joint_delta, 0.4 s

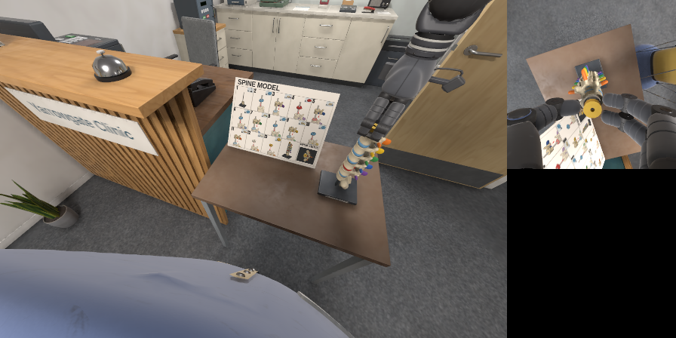R joints 140 30 -118 123 -67 35 15, 597 -103 284, 0 -1 -100, -96 27 0, 32, tips 0 -28 158, 15 26 160, -15 27 160. Torso joints 524. Base. Camera 124 29 574, 57 27 -78, 43 -90 0

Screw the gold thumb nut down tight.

R508494487499515506058501t500500500i500500500m500500500 T501 B500500500
